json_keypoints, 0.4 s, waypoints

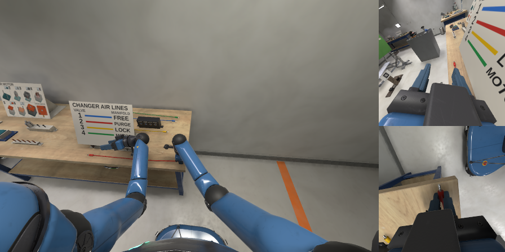R 516 100 29, 0 0 -100, -100 0 0, 13. L 497 526 181, -11 97 -23, 87 -2 -50, 55. Base. Camera 110 8 802, 68 6 -73, 9 -100 0
{"right": {"points": [516.1, 99.9, 148.7, 532.7, 100.2, 28.7, 500.0, 100.3, 28.6]}, "left": {"points": [510.6, 409.7, 207.6, 529.8, 525.2, 161.8, 464.8, 526.5, 199.3]}, "base": [0.0, 0.0, 0.000]}

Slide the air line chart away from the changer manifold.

{"right": {"points": [518.5, -42.6, 148.6, 528.3, -42.8, 28.6, 508.3, -42.8, 28.6]}, "left": {"points": [575.2, 278.2, 208.0, 594.1, 393.8, 162.3, 529.2, 394.9, 199.8]}, "base": [0.0, -0.2, 0.000]}
